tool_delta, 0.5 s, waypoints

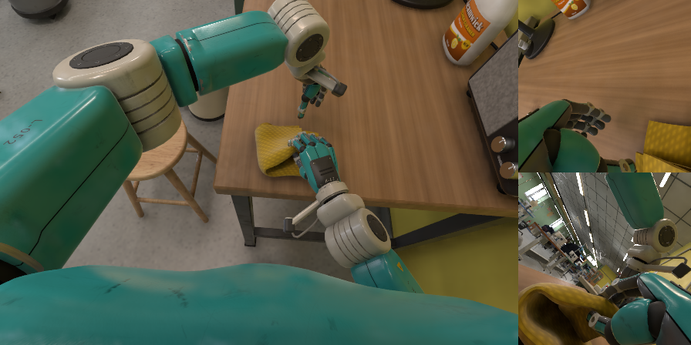R 57 362 204, -30 65 70, -18 -75 63, 6, tips 10 25 81, 14 42 82, 3 41 82, -8 39 80, -18 40 72. L 88 360 290, -9 96 -27, -62 -26 -74, 40, tips 9 -6 83, 14 -56 83, 2 -56 83, -8 -56 80, -18 -58 72. Camera 414, 0 91 41, 100 0 0

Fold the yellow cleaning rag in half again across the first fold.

R500502503500500500494t503524488i499486495m500492497r500497500l500498500 L500500500t500500500i500500500m500500500r500500500l500500500
